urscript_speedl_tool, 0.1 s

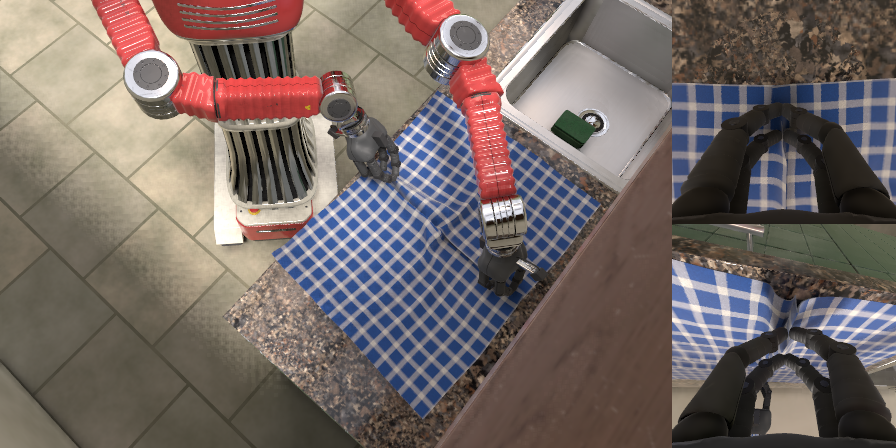R 113 1030 514, 46 85 -24, 48 -1 88, 0, tips 18 -2 147, 18 13 147, -18 5 149, -18 -5 148. L 349 1055 269, 26 93 -26, -71 0 -70, 0, tips 18 2 147, 18 -7 148, -18 -9 148, -18 6 147. Camera 1990, 0 93 36, 100 0 0

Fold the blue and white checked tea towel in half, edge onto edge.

speedl(in_tool([0.056, 0.041, -0.008, 0.00, 0.00, 0.00]), a=5) # right
rq_move(255) # right
set_thumb([0.000, 0.000, 0.000]) # right
set_index([0.000, 0.000, 0.000]) # right
set_middle([0.000, 0.000, 0.000]) # right
set_ring([0.000, 0.000, 0.000]) # right
speedl(in_tool([-0.048, 0.005, -0.023, 0.00, 0.00, 0.00]), a=5) # left
rq_move(255) # left
set_thumb([0.000, 0.000, 0.000]) # left
set_index([0.000, 0.000, 0.000]) # left
set_middle([0.000, 0.000, 0.000]) # left
set_ring([0.000, 0.000, 0.000]) # left
